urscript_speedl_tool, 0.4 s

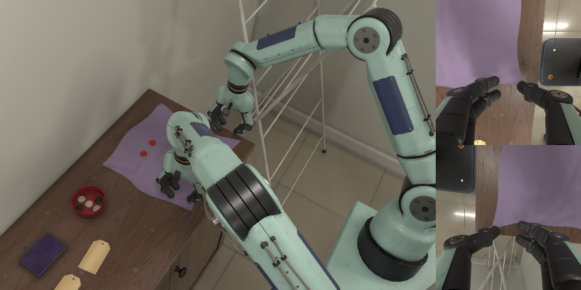R 165 1122 945, 0 100 0, -89 0 45, 32, tips 0 -28 176, 15 26 178, -15 26 178. L 29 1125 693, 0 100 0, 89 0 -45, 32, tips 0 28 176, 15 -27 178, -15 -26 178. Camera 1182, 9 79 61, 99 -11 0

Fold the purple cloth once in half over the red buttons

speedl(in_tool([0.052, -0.001, 0.083, 0.00, 0.00, 0.00]), a=5) # right
rq_move(201) # right
set_thumb([0.000, 0.000, 0.000]) # right
set_index([0.000, 0.000, 0.000]) # right
set_middle([0.000, 0.000, 0.000]) # right
speedl(in_tool([0.045, -0.006, 0.076, 0.00, 0.00, 0.00]), a=5) # left
rq_move(200) # left
set_thumb([0.000, 0.000, 0.000]) # left
set_index([0.000, 0.000, 0.000]) # left
set_middle([0.000, 0.000, 0.000]) # left
